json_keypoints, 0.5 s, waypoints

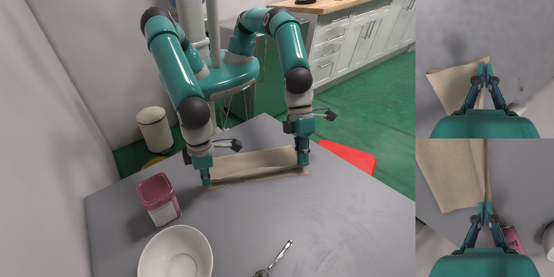R 591 -388 763, 0 0 -100, 92 -39 0, 2. L 702 -112 765, 44 -19 -88, 81 -35 48, 2. Camera 935 -531 1229, -69 33 -64, 51 85 -10
{"right": {"points": [591.5, -388.6, 882.5, 581.2, -383.7, 762.6, 601.4, -392.3, 762.5]}, "left": {"points": [649.4, -89.4, 870.4, 710.6, -115.7, 770.0, 693.0, -108.1, 759.7]}}

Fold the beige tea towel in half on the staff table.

{"right": {"points": [598.0, -390.7, 875.9, 578.3, -381.9, 756.0, 617.0, -398.4, 755.8]}, "left": {"points": [655.3, -91.6, 865.5, 725.1, -121.3, 770.2, 691.2, -106.9, 750.1]}}
